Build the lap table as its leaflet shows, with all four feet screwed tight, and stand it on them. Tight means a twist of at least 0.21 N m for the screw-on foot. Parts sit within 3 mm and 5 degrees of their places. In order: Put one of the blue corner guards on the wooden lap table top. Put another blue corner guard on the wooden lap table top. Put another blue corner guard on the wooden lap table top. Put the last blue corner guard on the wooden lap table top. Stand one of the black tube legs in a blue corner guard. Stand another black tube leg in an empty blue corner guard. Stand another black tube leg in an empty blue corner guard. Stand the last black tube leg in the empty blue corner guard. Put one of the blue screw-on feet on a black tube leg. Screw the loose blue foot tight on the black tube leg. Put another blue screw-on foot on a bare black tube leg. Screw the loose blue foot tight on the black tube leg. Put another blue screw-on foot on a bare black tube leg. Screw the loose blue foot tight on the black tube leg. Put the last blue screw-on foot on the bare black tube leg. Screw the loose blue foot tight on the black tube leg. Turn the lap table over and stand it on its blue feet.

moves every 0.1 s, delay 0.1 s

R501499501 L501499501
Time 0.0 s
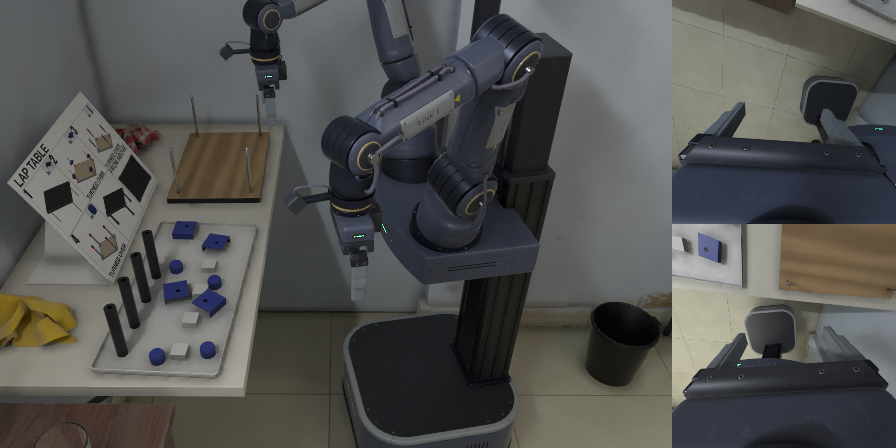C536 R461669593500600500481500598110e521593640 L507667444500600500482500598110e567592492

L507499503500497500500
L518499505500492500500
L532499509500485500500
L543498513500479500500
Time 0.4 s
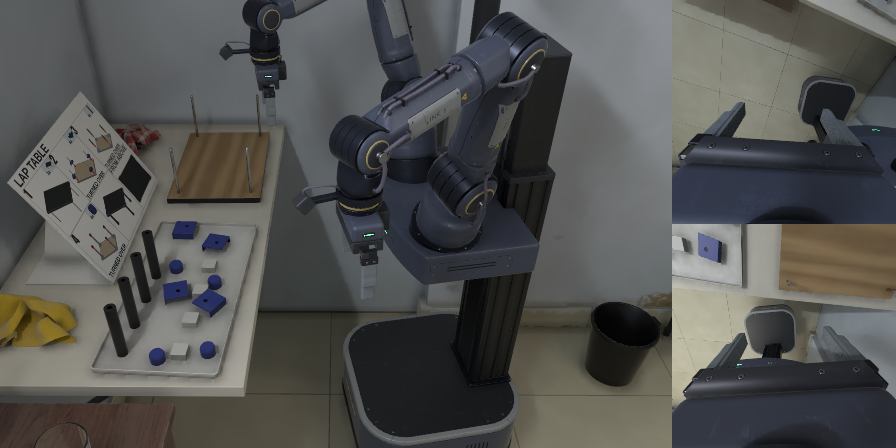C536 R461669593500600500481500598110e521593640 L511667445500600500475500597110e570592493

R501500501 L552497516500475500500
L556497516500473500500
L559498517500472500500
L557499519500472500500
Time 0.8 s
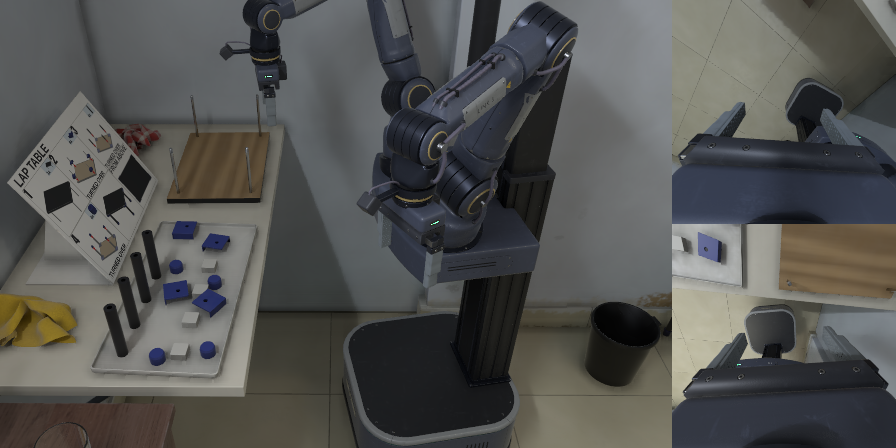C536 R461669593500600500481500598110e521593640 L533667450500600500442500582110e585591503

L555499519500473500500
L551499517500476500500
L540499513500481500500
L529500509501486499500
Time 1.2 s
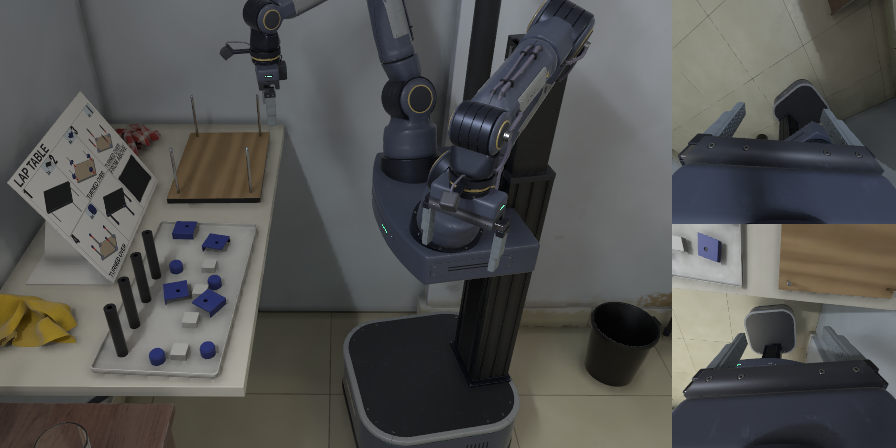C536 R461669593500600500481500598110e521593639 L554666456499600499417500556110e597593519

L518500505501492499500
L508500502
hold
L500500500500500500500
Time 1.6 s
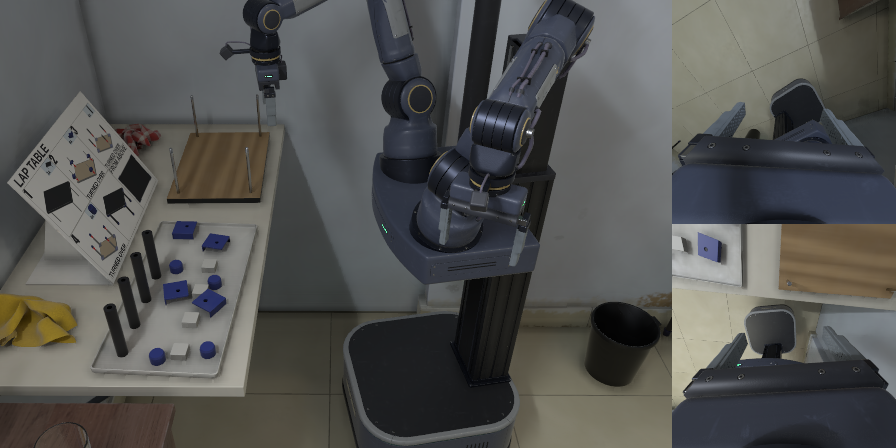C536 R461670593500600500481500598110e521593639 L561667458500600500412500547110e599594525

L500499500
B503502500
B511506501
B523513501
B534519502
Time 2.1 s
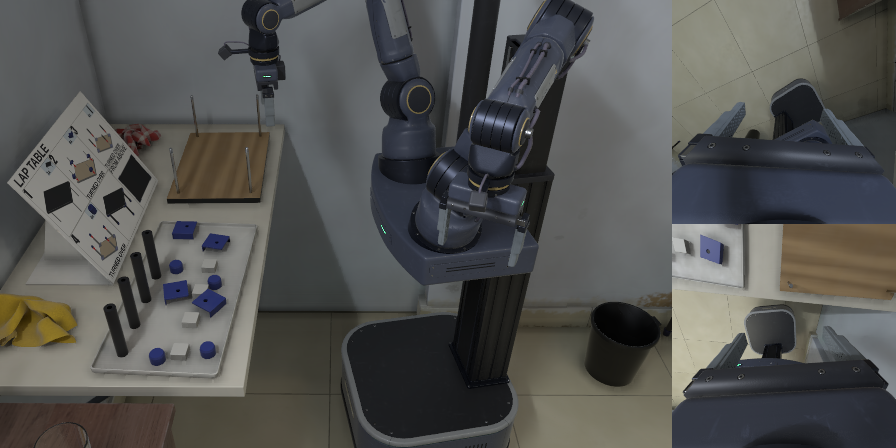C536 R459669592500600500481500598110e520593638 L559666456500600500412500547110e598594524

B543524502
B550528503
B555532503
B557533504
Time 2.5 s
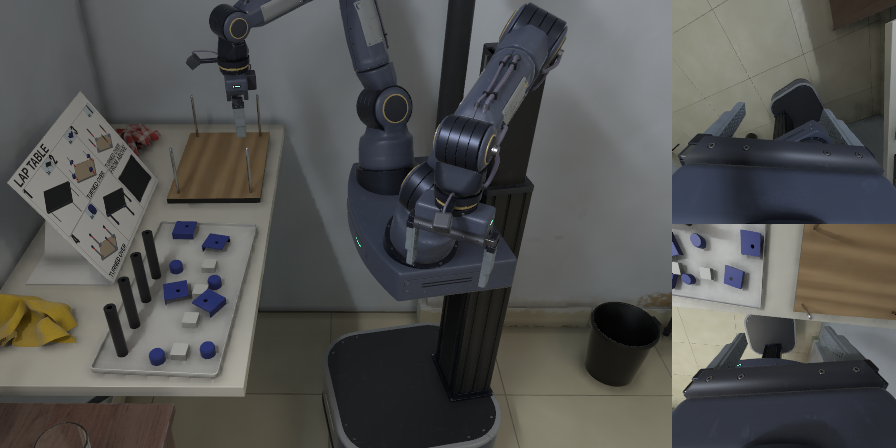C536 R442669577500600500481500598110e505593626 L543666442500600500411500546110e583594511

B557533504
B555531503
B551529502
B543524502
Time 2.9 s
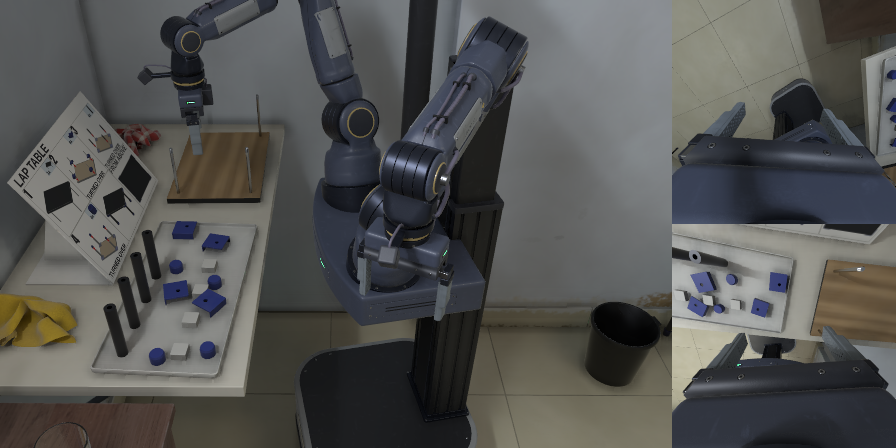C536 R421670558500600501480500598110e484593607 L524667424500600500411500545110e563594494

B535520502
B524513502
B512507501
L502499503
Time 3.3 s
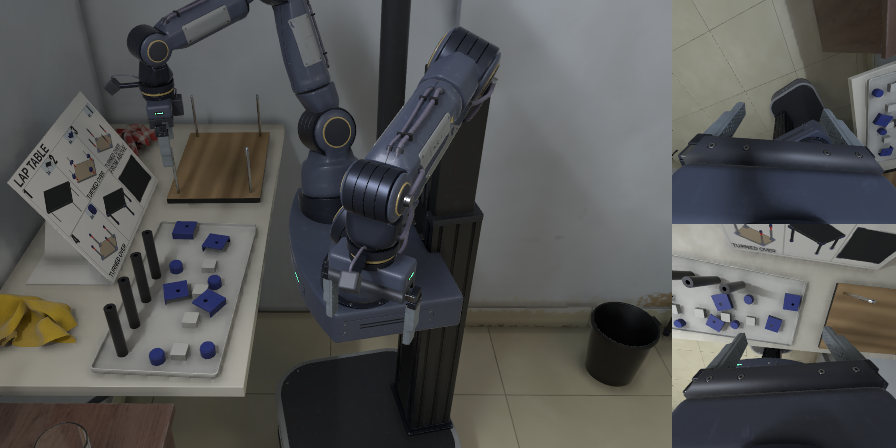C536 R410670547500600501479499598110e471593596 L513667414500600500411500545110e551594483

hold
hold
hold
hold
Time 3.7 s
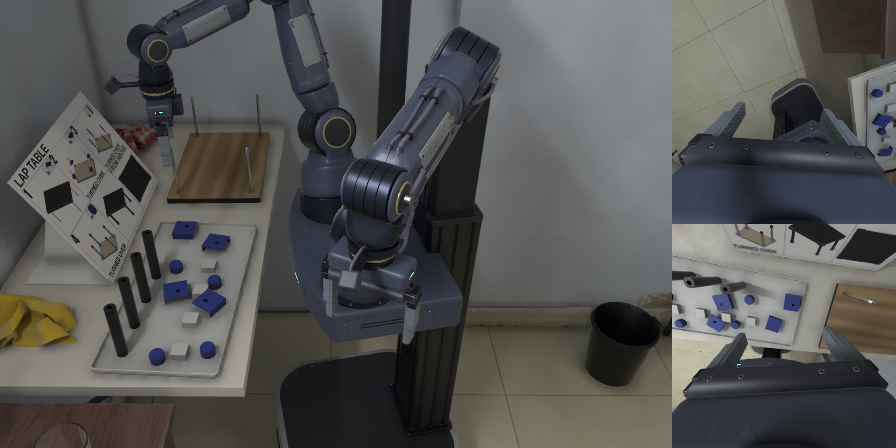C536 R410669547500600500479500598110e470593595 L513667415500600500411500545110e550594482

hold
R506508499501493498495
R511518496501486496486
R515529494502479494500
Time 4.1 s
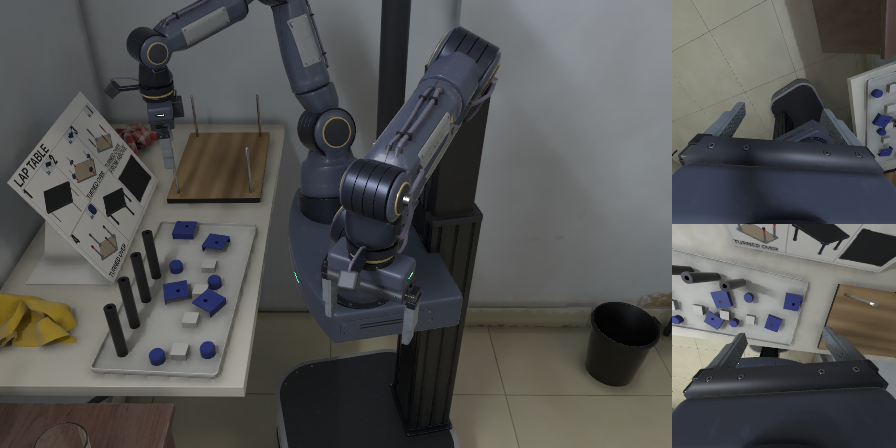C536 R411672547502600501473499596110e469593595 L513667414500600500411500545110e550594482

R518534494503475493476
R520537495505472492500
R519538495506472493487
R519538495506472494500
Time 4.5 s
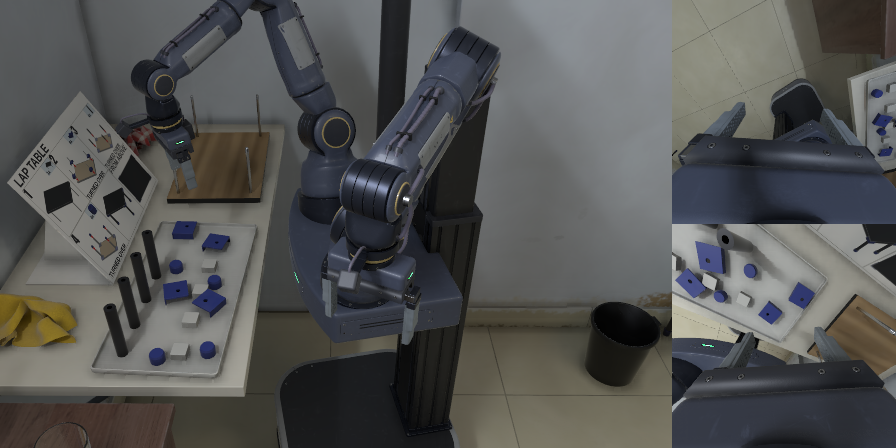C536 R418686544511599508441500581080e462595591 L513667414500600500411500545110e550594482

R519537495506472494491
R519538495507471494500
R517537494508472496492
R516536495508474497500
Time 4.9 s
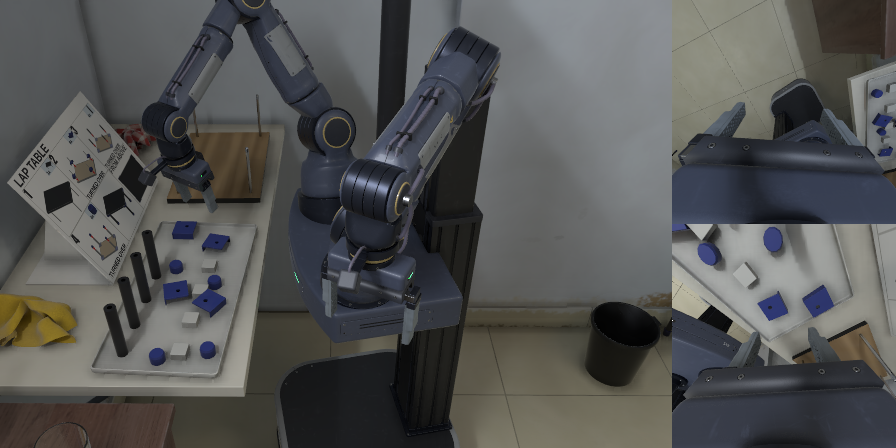C536 R426702541513596523414500550062e452599584 L513667414500600500411500545110e550594482

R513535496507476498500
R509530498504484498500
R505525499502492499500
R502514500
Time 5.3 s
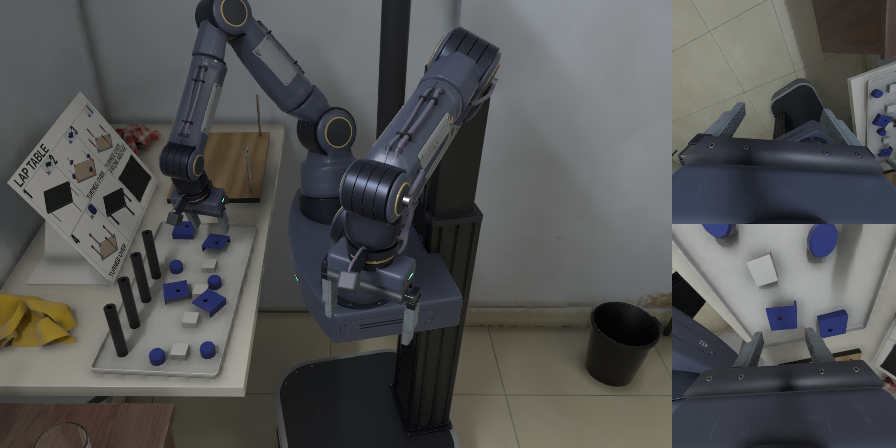C536 R430716540509594534403500524060e443604572 L513667414500600500411500545110e550594482

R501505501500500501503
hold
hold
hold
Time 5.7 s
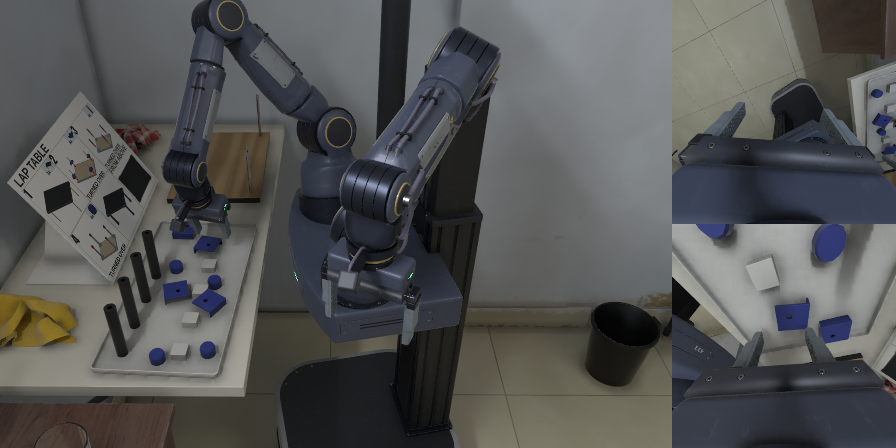C536 R431718540508594535403499523061e442606570 L513667414500600500411500545110e550594482

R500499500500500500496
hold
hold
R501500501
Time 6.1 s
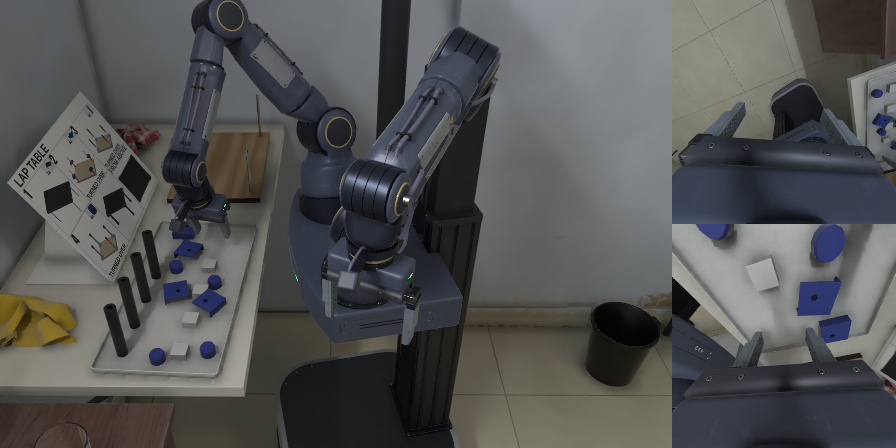C536 R430718540508593535403500523059e442606570 L513667414500600500411500545110e550594482

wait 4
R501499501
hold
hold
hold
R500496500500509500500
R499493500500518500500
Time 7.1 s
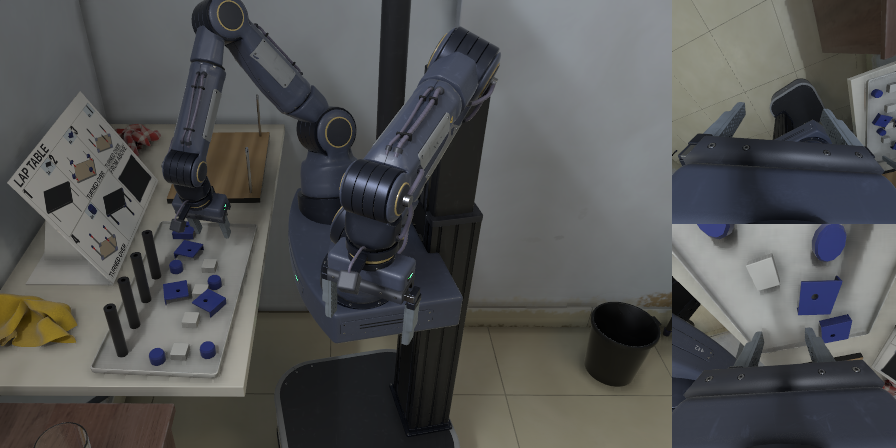C536 R431718540508593535403500523059e442606570 L513667414500600500411500545110e550594482

R499494499500527500500
R499497499500530499500
R499498499500531499500
R498498499500532500500
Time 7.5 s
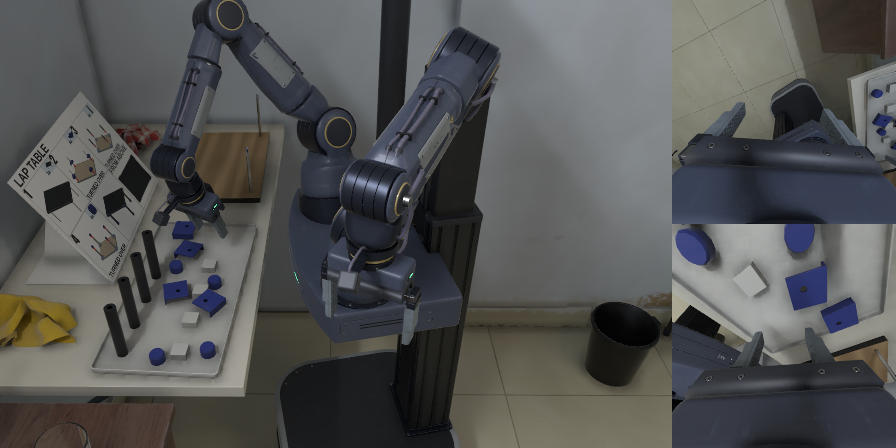C536 R430716539519593530415500553059e442606572 L513667414500600500411500545110e550594482

R498498499501533500500
R498498497501532499500
R498498497500532499500
R498498497500532500500
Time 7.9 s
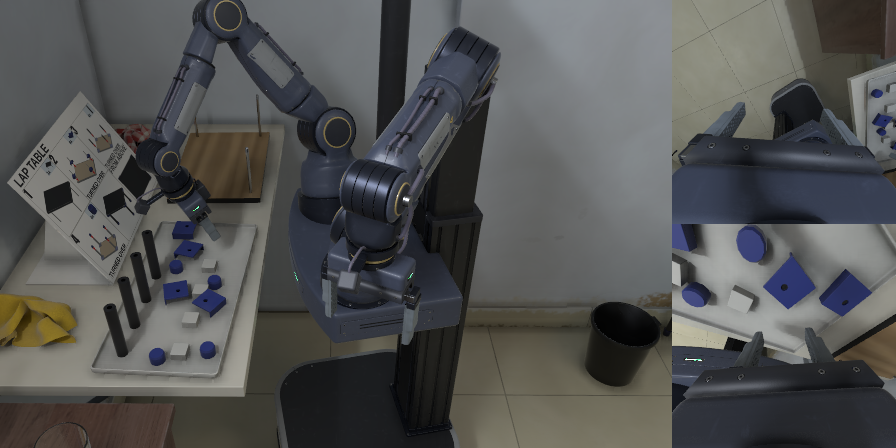C536 R429715538531593520448500585059e441606574 L513667414500600500411500545110e550594482

R497498498500532500500
R498498497500532499500
R497498497500532499500
R497498497500531499500
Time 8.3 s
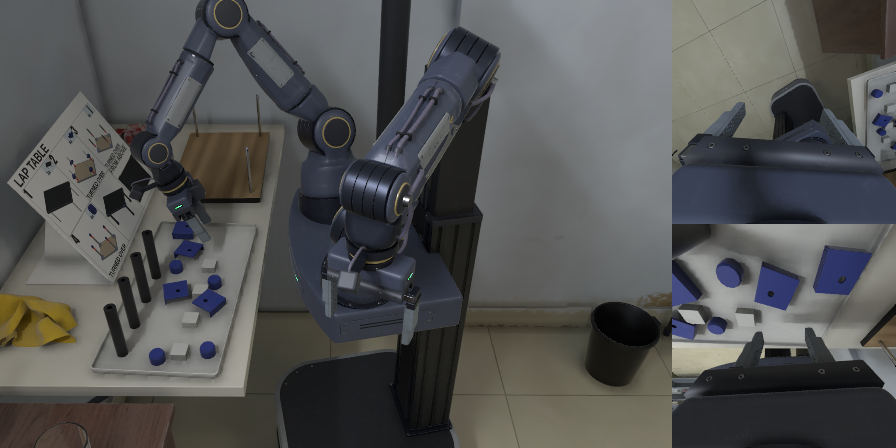C536 R427715537537593504491500600059e442605577 L513667414500600500411500545110e550594482

R496498497499531500500
R496498497499532500500
R496498498500532499500
R495498498500532499500
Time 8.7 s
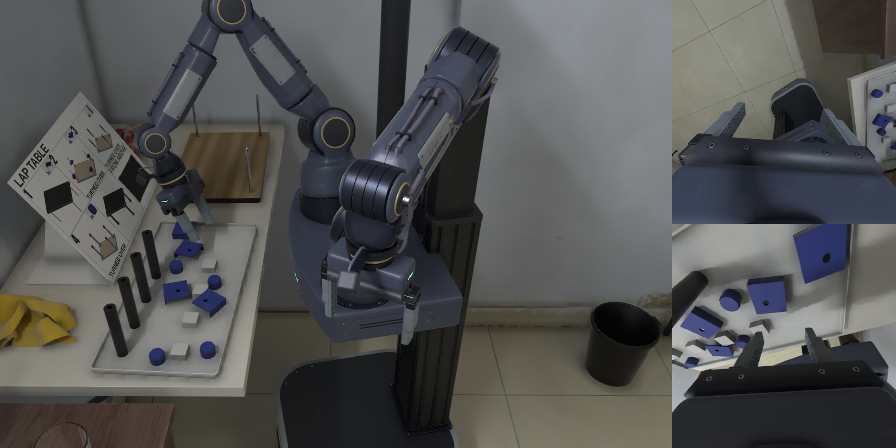C536 R425714535536592486536500593059e444604581 L513667414500600500411500545110e550594482

R494498498500532500500
R494498498499531500500
R494498497499532500500
R493498498499532500500
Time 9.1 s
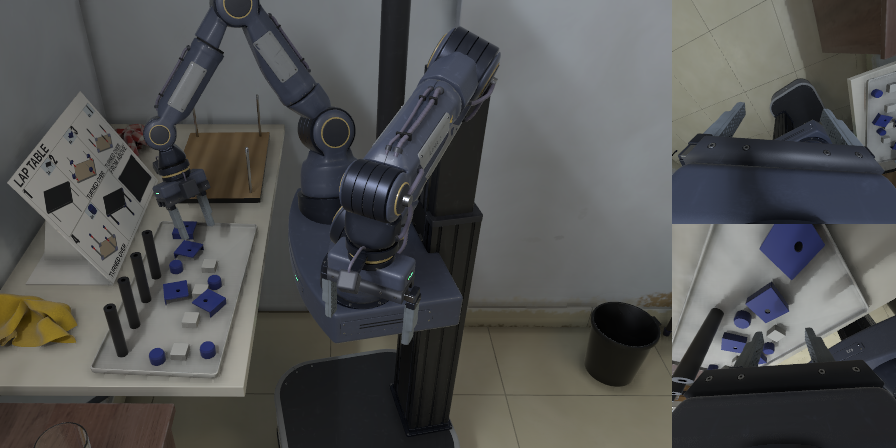C536 R423714534527592471574500568059e448601584 L513667414500600500411500545110e550594482

R494498498500531500500
R494498499500531500500
R494498499499531500500
R493498500499532500500
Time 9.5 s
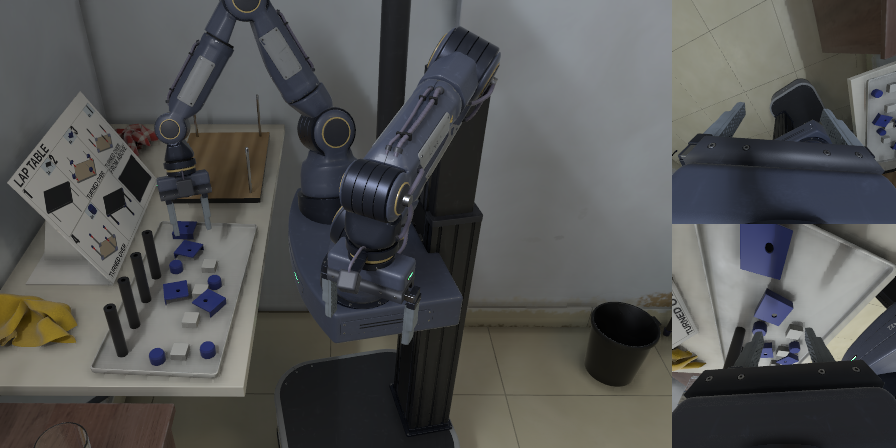C536 R420713534512592462596499529059e453598585 L513667414500600500411500545110e550594482

R492499500499532500500
R493500500500530500500
R495509500500523500500
R498516501500514501500
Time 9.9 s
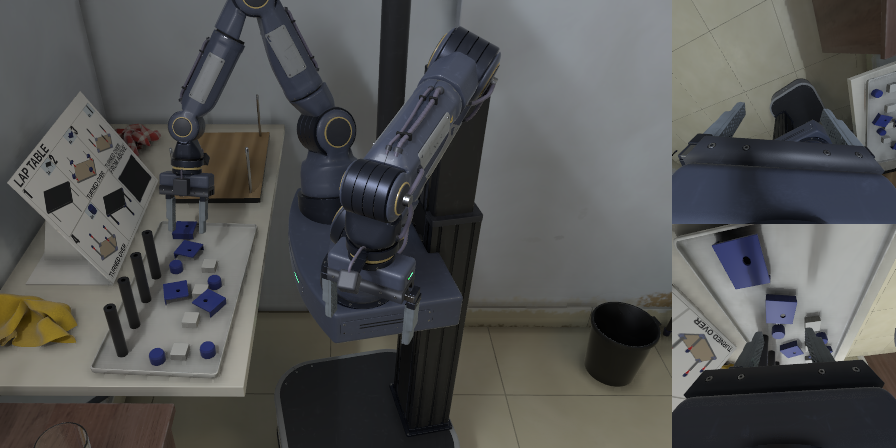C536 R417713534494591460599499483059e458596584 L513667414500600500411500545110e550594482

R500514501500507501500
hold
R501500500500500500500
hold
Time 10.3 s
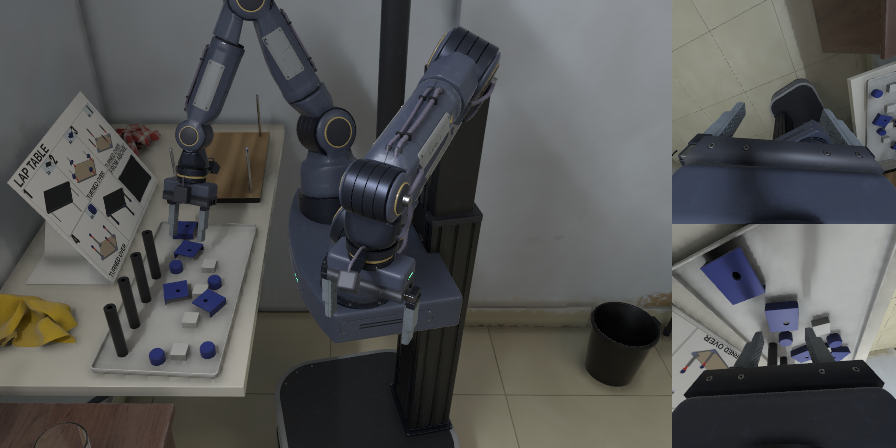C536 R416718534488591461595500470059e455597582 L513667414500600500411500545110e550594482

R500501501
R499508501
R499516500
R499519500
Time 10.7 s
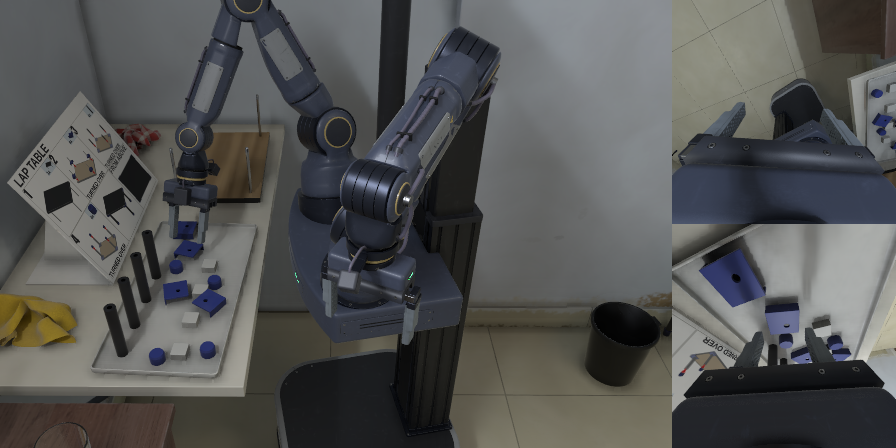C536 R416720534488591461595500470059e453598582 L513667414500600500411500545110e550594482

R500517501
R501510501
hold
hold
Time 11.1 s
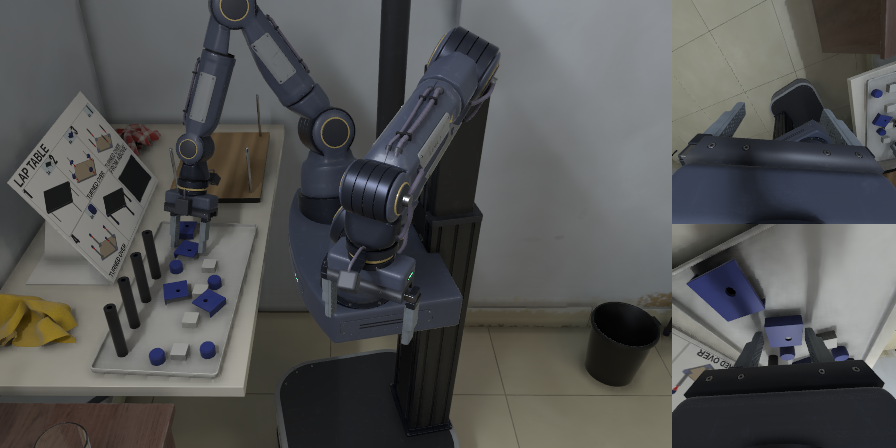C536 R416726534488591461595500470059e447602583 L513667414500600500411500545110e550594482

hold
R500499501499500500460
R500500501499500500460
R500500501500500500460
hold
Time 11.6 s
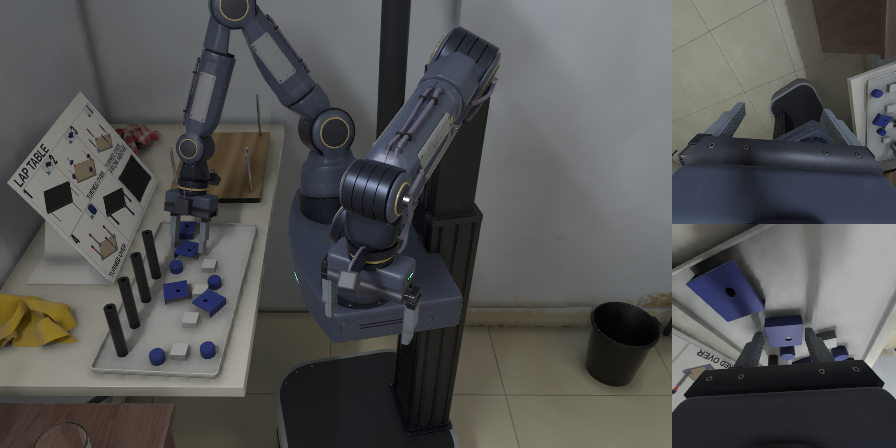C536 R416726534488591460595499470059e446603584 L513667414500600500411500545110e550594482

hold
R501499500500500500460
R501499500500500500490
R501500501500500500490
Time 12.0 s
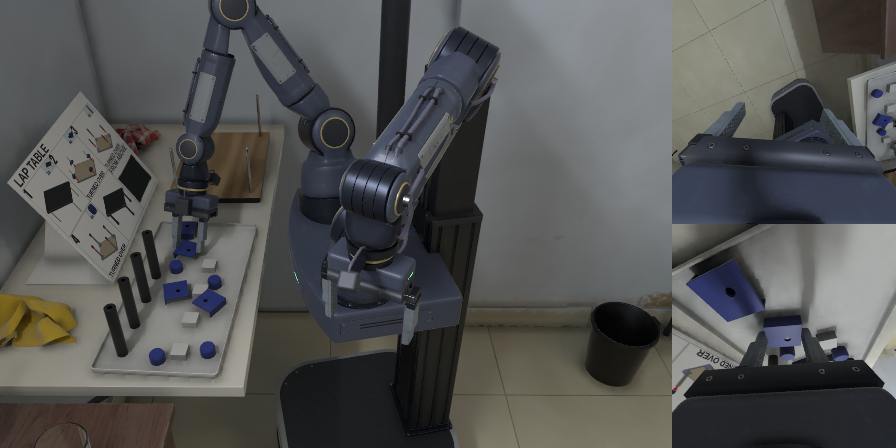C536 R416726534488591461596499470049e446603584 L513667414500600500411500545110e550594482

R500500501500500500490
hold
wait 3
R502485506500501500500
R503471514500503500500
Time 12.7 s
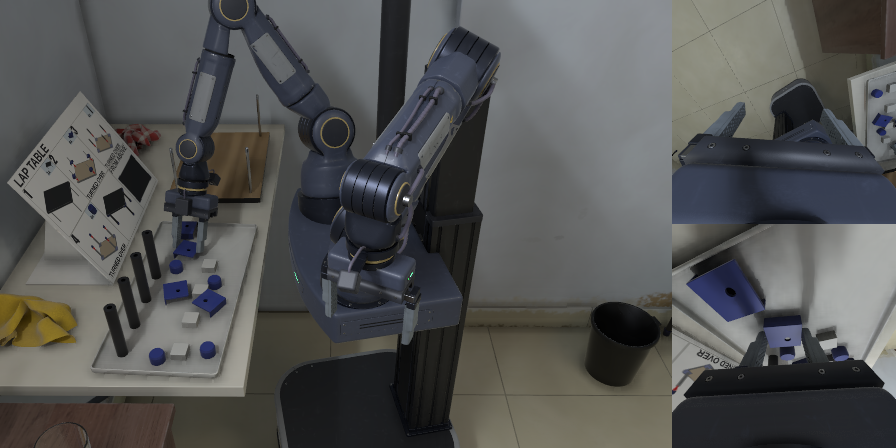C536 R416726534488591461596499470049e446603583 L513667414500600500411500545110e550594482

R505465532500509500500
R508469550500513500500
R510470562500516500500
R511470566500516500500
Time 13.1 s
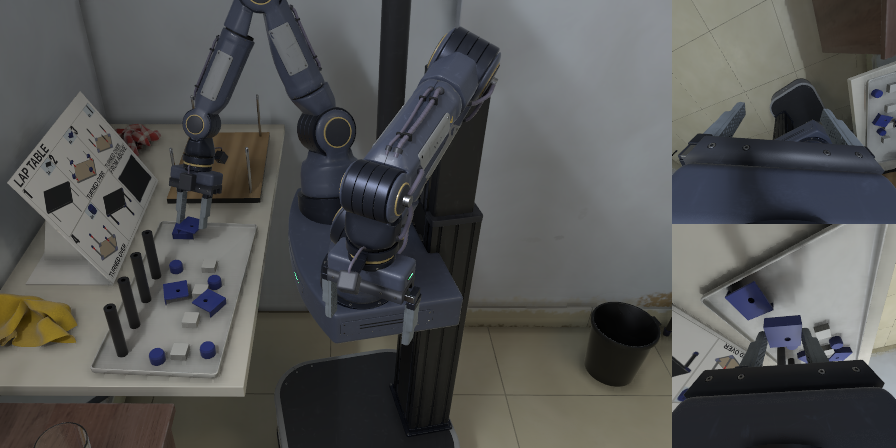C536 R418714546484591462592500460049e463594590 L513667414500600500411500545110e550594482

R511472566500516499500
R511473567501517499500
R510476566501517499500e561508532
R508477567501517500500e557509521
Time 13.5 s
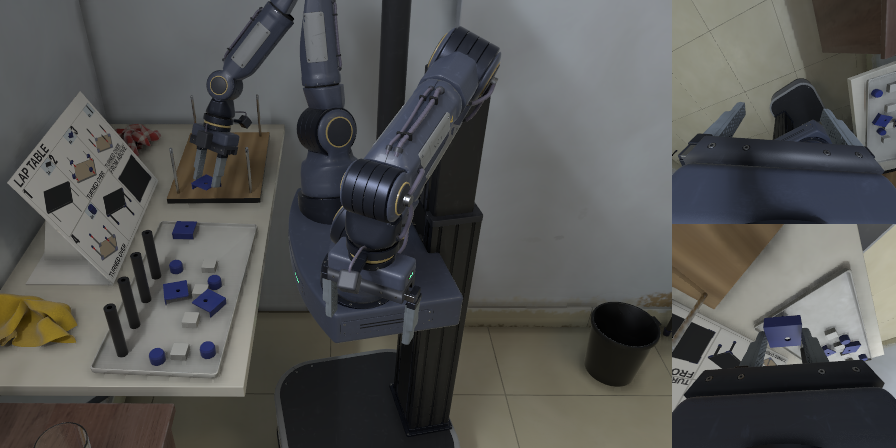C536 R423702572476591466580499440049e490592606 L513667415500600500411500545110e550594482

R508480569501517500500e549509510
R510484569501518500500e540508504
R511488573501519499500e531506499
R511491572501518499500e519503496
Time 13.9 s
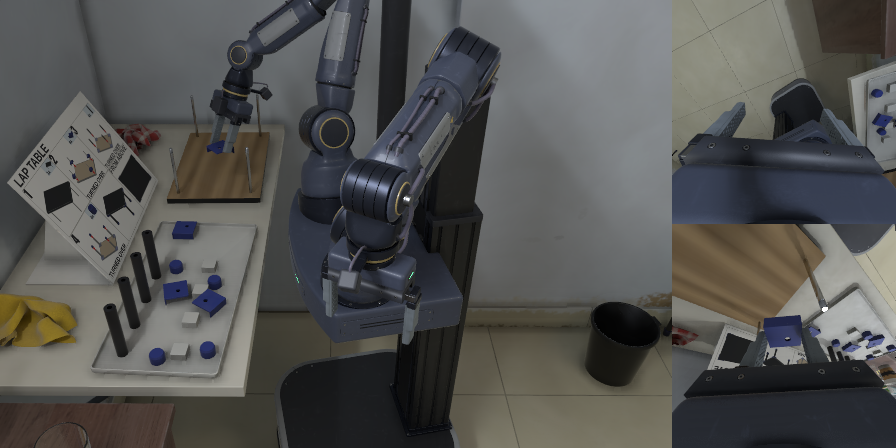C536 R429693600468591473563499422049e512596611 L513666415500600500411500545110e550594482

R511493572501518500500e509500496
R510493570501518500500e501498497
R509493570501518500500e493497499
R509493572501518499500e486497500
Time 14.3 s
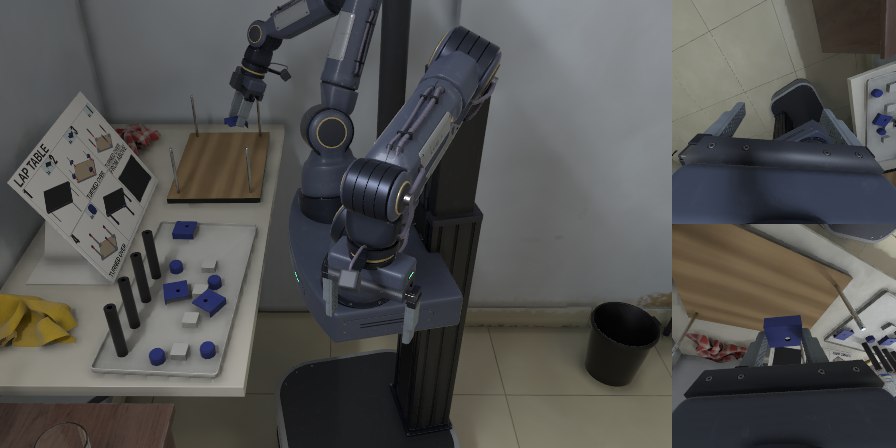C536 R435690628463591482542499409049e517597610 L513666415500600500411500545110e550594482

R509493572501518499500e480497503
R509494568501517500500e477498506
R509497562501515500500e479501511
R508501554502513500500e488506517
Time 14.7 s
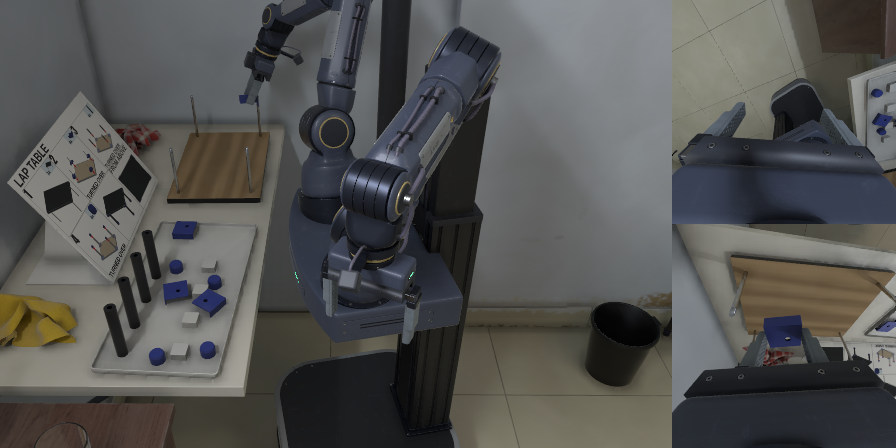C536 R440688657460591491518498402049e510596612 L513666415500600500411500545110e550594482

R505508536501509500500
R503513521501506500500
R501510510
hold
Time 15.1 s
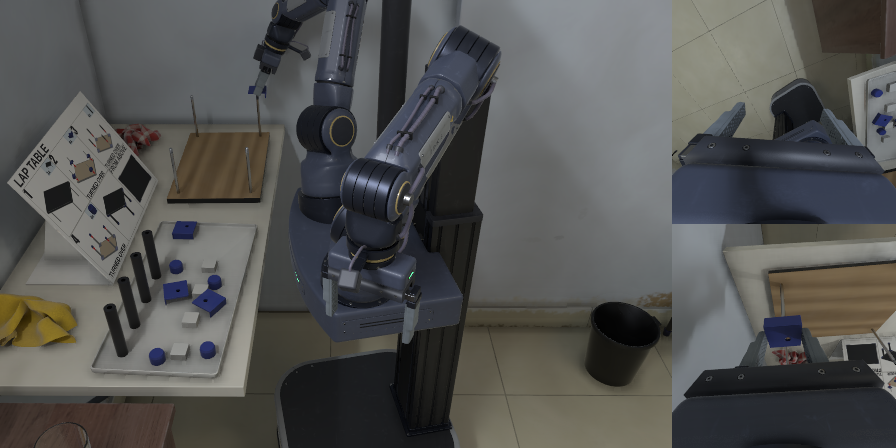C536 R444690673459591497504499400049e509599619 L513666415500600500411500545110e550594482

R500500500
hold
R500500499
R501501497
R501503496
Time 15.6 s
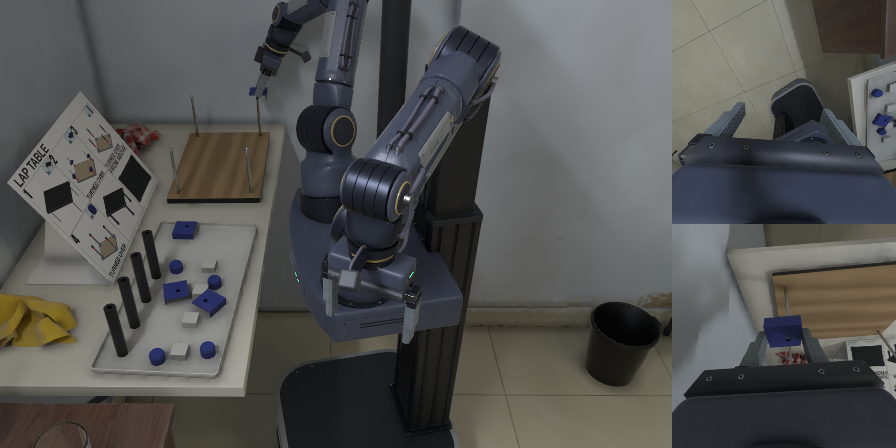C536 R444692674459591498503500400049e509600620 L513666415500600500411500545110e550594482

R501503497
hold
hold
hold
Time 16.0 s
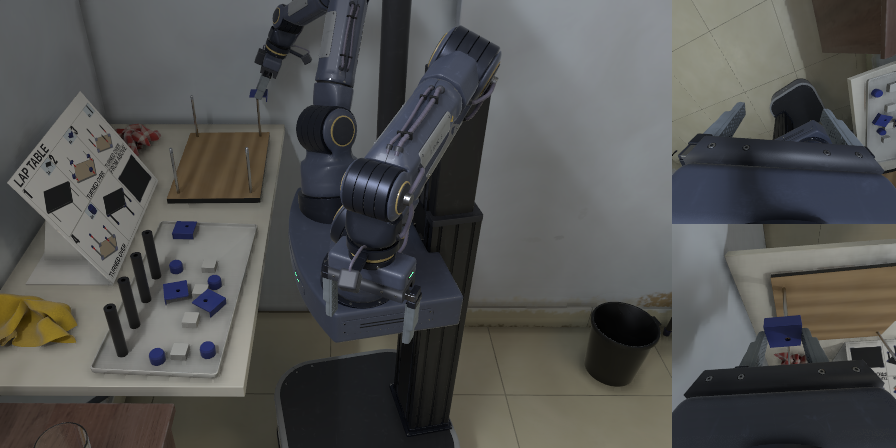C536 R444693673459591498503500400049e509600620 L513666415500600500411500545110e550594482

hold
R500499499
R500499498
hold
R499500498
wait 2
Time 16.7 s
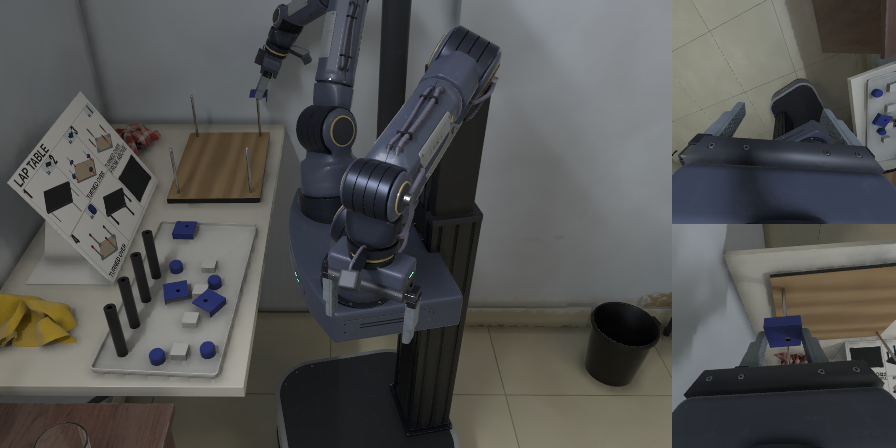C536 R444693673459591498503500400049e509600620 L513666415500600500411500545110e550594482

R501499501
R501499502
hold
hold
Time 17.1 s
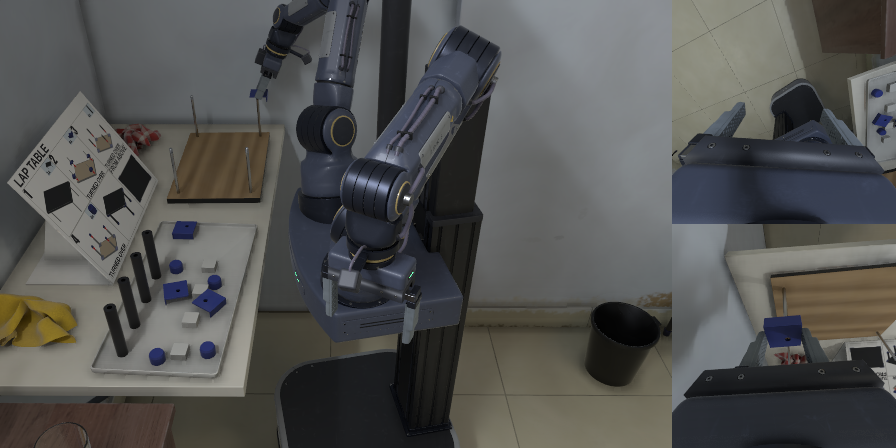C536 R444693673459591498503500400049e509600620 L513666415500600500411500545110e550594482

hold
R501502499
R501504499
R500505500
R500505500
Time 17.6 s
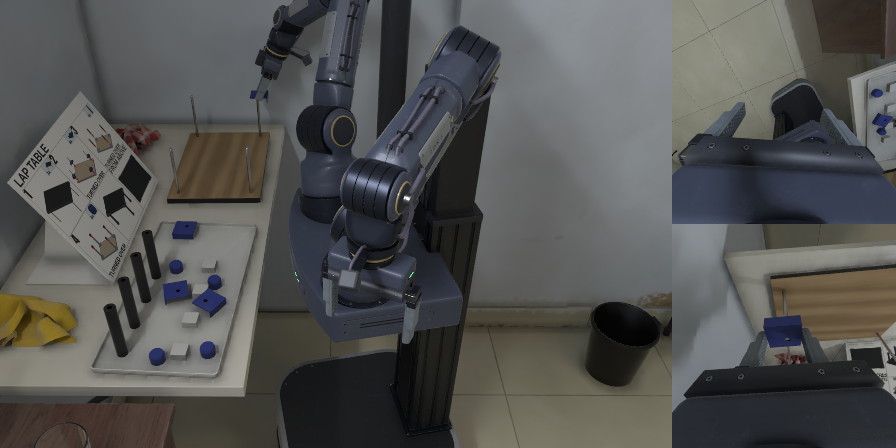C536 R444694673459591498503499400049e509600620 L513666415500600500411500545110e550594482

hold
hold
hold
R500509499
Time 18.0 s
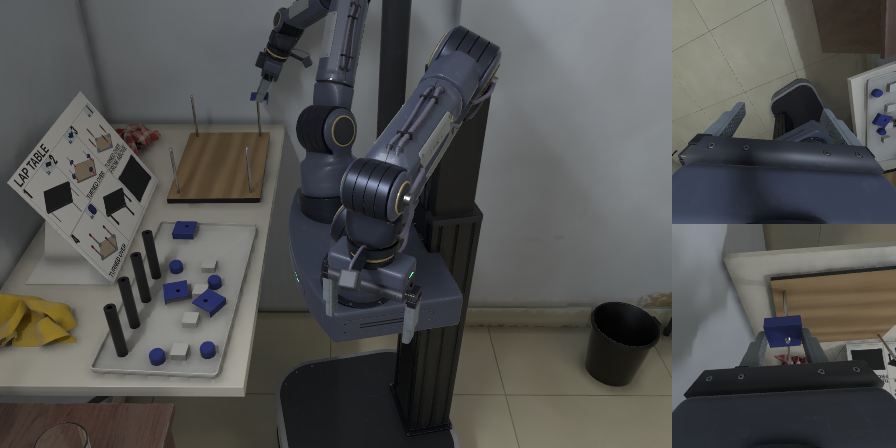C536 R444695673459591498503500400049e510601621 L513666415500600500411500545110e550594482

R500521499
R500534498
R501541499
R501543499
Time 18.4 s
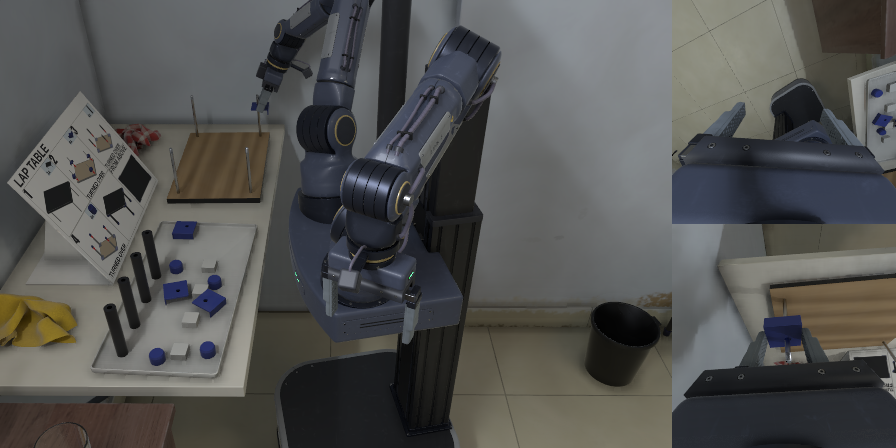C536 R445705673459591498503499400049e511604626 L513666415500600500411500545110e550594482

R501540500
R501531501
R500522501
R500517500
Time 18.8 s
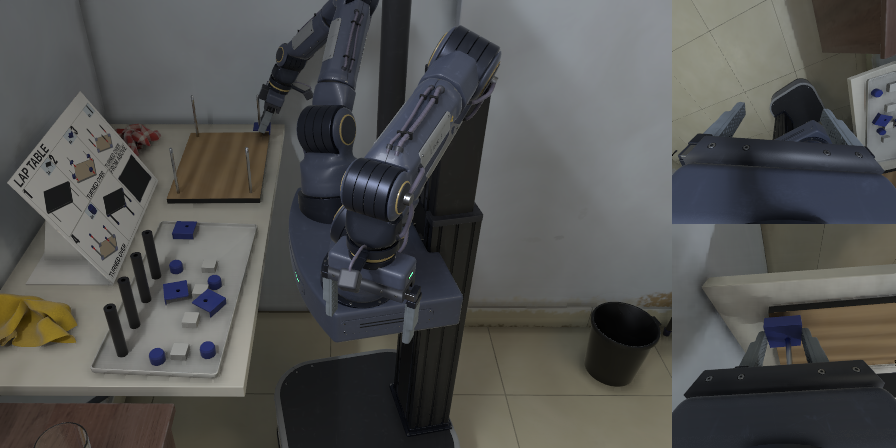C536 R445721673459591498503499400049e512613636 L513666415500600500411500545110e550594482

R500513500
R501508500
hold
hold
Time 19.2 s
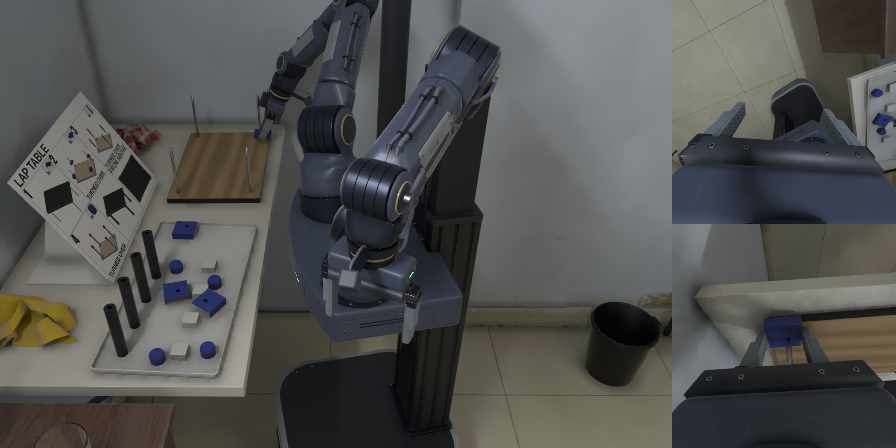C536 R445725673459591498503499400049e512617639 L513666415500600500411500545110e550594482

R500500500500501500514
R500500500500501500512
hold
hold
hold
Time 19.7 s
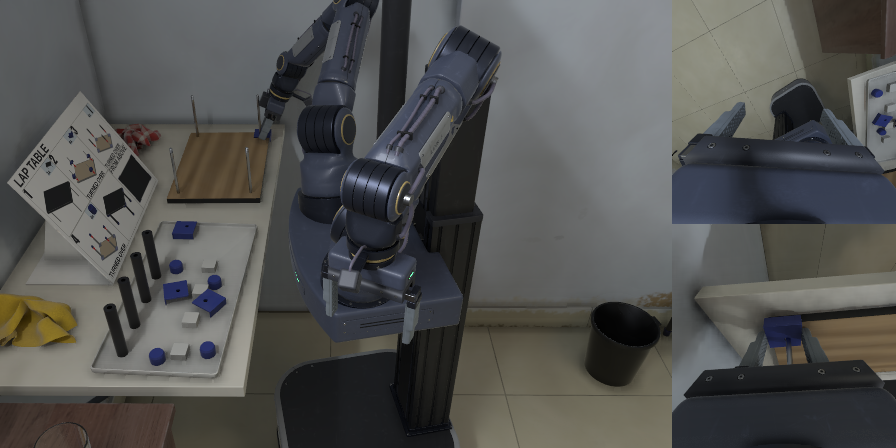C536 R445725673459591498502499400054e512617639 L513666415500600500411500545110e550594482

hold
hold
hold
R499485499
R498468499
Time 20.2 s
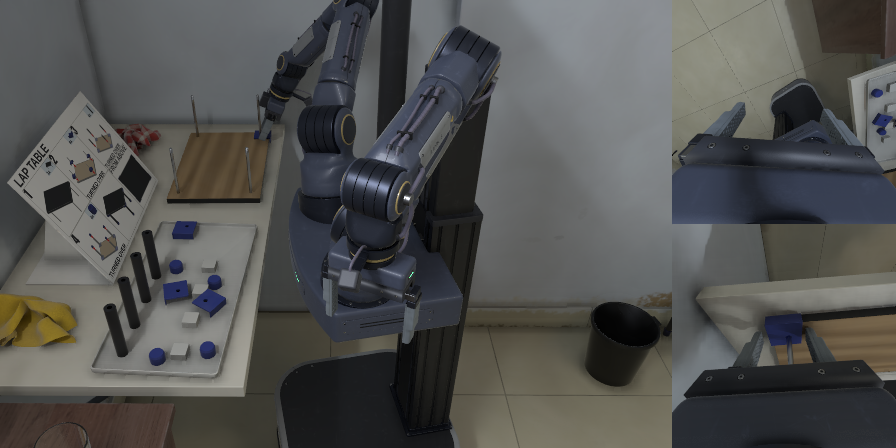C536 R445725673459591498502499400061e512617639 L513666415500600500411500545110e550594482

R499449500
R500439500
R500433500
R499430500
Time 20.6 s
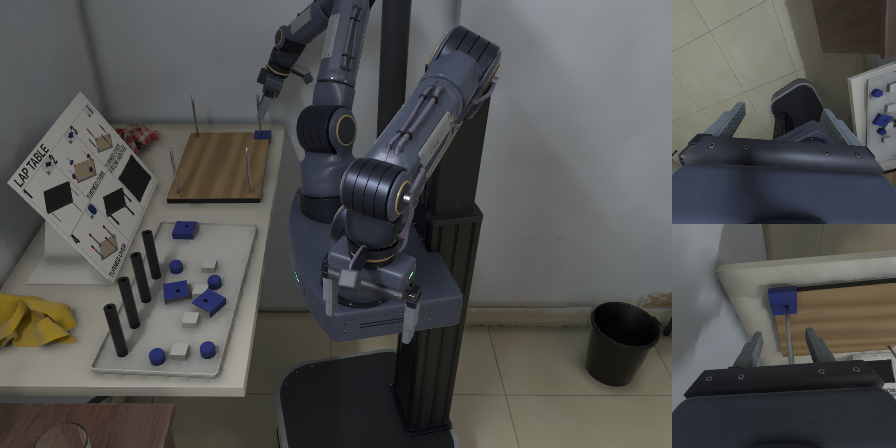C536 R445704674459591499502500400061e511606629 L513666415500600500411500545110e550594482

R499432499e487475460
R500435498500499500500e488480465
R499435493500494500500e498488474
R497437486499487500500e511496487
